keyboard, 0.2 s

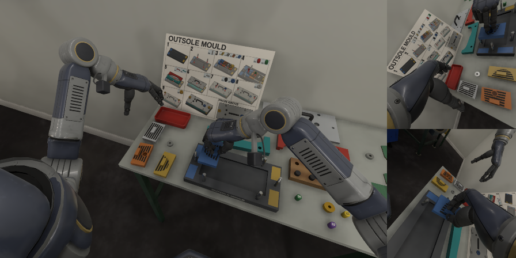R 72 495 325, -1 100 9, -94 -4 34, 7, tips 15 38 124, 24 59 125, 6 60 125, -10 42 56, -22 42 51. L -165 443 464, 0 100 0, -90 0 -43, 96, tips 15 12 123, 21 -106 124, 4 -106 125, -13 -107 122, -28 -104 102. Base. Camera 607, 0 77 64, 100 0 0

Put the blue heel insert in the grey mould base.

R> d7 f26 s8 i1 x7
